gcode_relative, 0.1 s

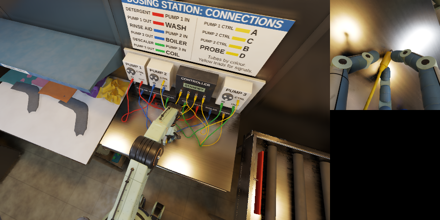R 481 -11 919, -49 0 -87, -39 90 22, 22, tips 0 -19 146, 16 10 146, -16 10 146. Base. Camera 199 -141 1909, 44 20 -88, 38 -93 -2

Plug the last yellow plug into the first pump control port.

G91 G1 X-0.4 Y0.9 Z0.2 A0.5 B-0.1 C1.5 S22.7
